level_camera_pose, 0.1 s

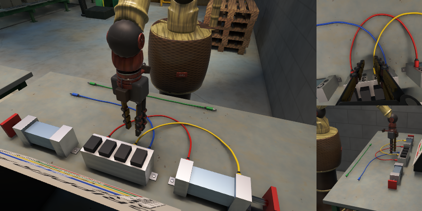R -71 429 426, 0 100 -1, 90 -1 -44, 32. Camera 518, 1 63 78, 100 -2 0
R482607357500600499590499456032

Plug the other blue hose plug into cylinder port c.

R472607368501600500578499438032
